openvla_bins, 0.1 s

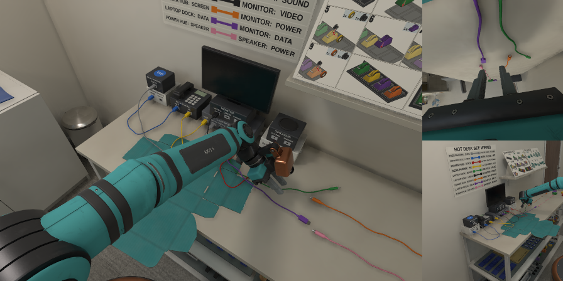R 225 148 769, 66 71 25, 46 -65 61, 27. Camera 1555, 3 -68 -73

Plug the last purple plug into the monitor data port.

132 134 126 128 132 134 62
